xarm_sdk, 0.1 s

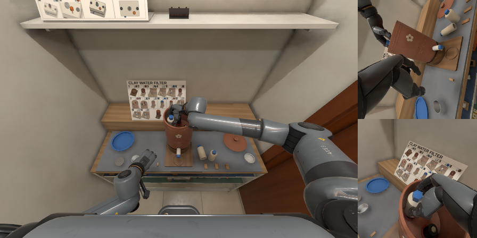R 567 41 348, -12 37 -92, 94 34 1, 39, tips 17 17 124, 26 73 125, 6 72 125, -14 43 56. L 365 165 252, 34 30 -89, -81 58 -11, 20, tips 17 -21 124, 26 -72 125, 6 -44 74, -13 -40 66. Base. Head 0 50. Camera 128 0 875, 64 0 -77, 0 -100 0
right.set_servo_cartesian([567.5, 40.8, 348.4, 179.2, -22.8, 110.3])
right.set_gripper_position(345)
right.move_thumb(17.1, 17.3, 123.8)
right.move_index(25.9, 73.4, 124.6)
right.move_middle(5.6, 72.2, 124.6)
right.move_ring(-13.5, 42.6, 56.5)
left.set_servo_cartesian([365.0, 164.5, 252.5, -172.6, 26.3, -122.1])
left.set_gripper_position(178)
left.move_thumb(16.9, -21.1, 123.7)
left.move_index(25.8, -71.7, 125.5)
left.move_middle(5.6, -43.8, 74.4)
left.move_ring(-13.1, -40.3, 66.3)
base.move(0.0, 0.0, 0.0)
head.move(0.0, 50.0)

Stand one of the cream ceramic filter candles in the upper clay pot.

right.set_servo_cartesian([567.7, 40.9, 348.3, 179.1, -22.8, 110.3])
right.set_gripper_position(213)
right.move_thumb(19.3, 39.3, 119.7)
right.move_index(25.0, 61.7, 122.8)
right.move_middle(5.6, 63.0, 121.6)
right.move_ring(-13.4, 42.7, 56.4)
left.set_servo_cartesian([364.8, 164.4, 252.6, -172.6, 26.3, -122.1])
left.set_gripper_position(180)
left.move_thumb(16.7, -20.5, 123.7)
left.move_index(26.2, -72.4, 125.5)
left.move_middle(5.6, -43.9, 74.4)
left.move_ring(-13.4, -41.0, 65.6)
head.move(0.2, 50.0)
